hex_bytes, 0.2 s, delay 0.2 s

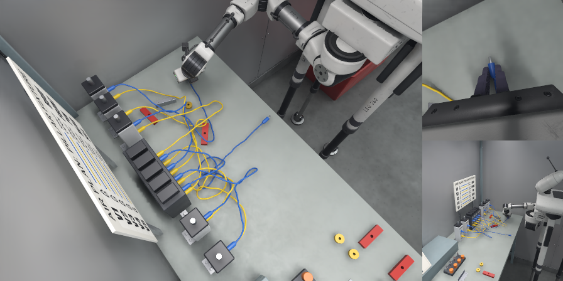R -136 949 695, -24 87 44, 88 0 48, 13. Base. Camera 1846, -3 92 39, 100 3 0

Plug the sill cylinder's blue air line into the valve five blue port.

88C8056648457FF78AFEE800800800
